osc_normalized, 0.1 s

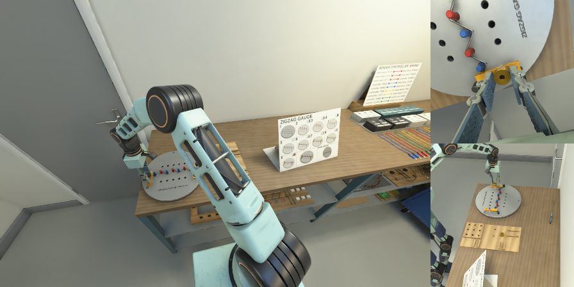R 485 371 64, 0 1 -100, -100 8 0, 29. Base. Camera 1 119 694, 71 -15 -69, -20 -98 0

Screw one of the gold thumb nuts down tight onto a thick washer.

[0.001, 0.000, 0.003, 0.006, 0.005, -0.331, 0.78, 0.000, 0.000, 0.000]
